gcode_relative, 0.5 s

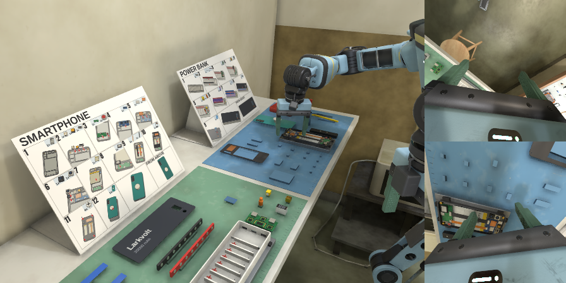R 442 -288 876, 0 0 -100, 99 14 0, 83. L 290 389 1041, 0 0 -100, -25 97 0, 110. Base. Camera 530 855 1418, 16 -87 -46, -98 -17 0

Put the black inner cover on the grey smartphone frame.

T1 G91 G1 X41.7 Y27.1 Z0.1 A0.2 B-0.1 C18.0 S82.1
